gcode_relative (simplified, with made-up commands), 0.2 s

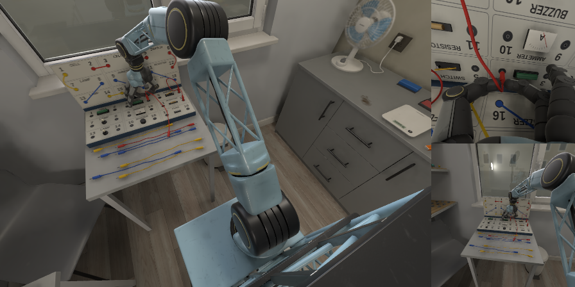R 891 145 69, 16 3 -99, -4 100 2, 4, tips 0 -16 158, 30 96 176, 0 11 161, -30 95 176. Base. Camera 6 170 692, 53 -27 -80, -46 -89 0

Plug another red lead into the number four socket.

G91 G1 X0.3 Y0.5 Z-0.5 A0.0 B0.0 C0.0 S0.0
